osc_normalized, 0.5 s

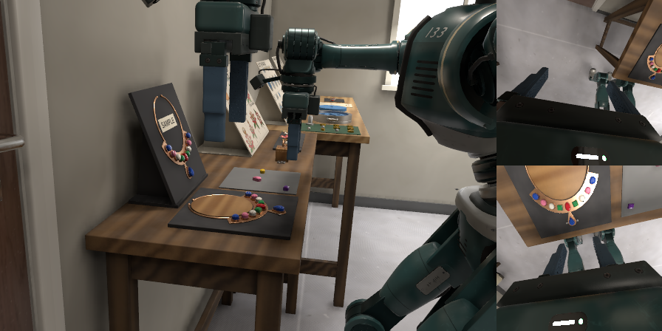R 358 29 139, 0 -1 -100, -1 -100 1, 50. L 412 435 263, 0 0 -100, 0 -100 0, 110. Base. Camera 309 927 349, 15 -95 -26, -99 -17 4

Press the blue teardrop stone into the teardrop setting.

done
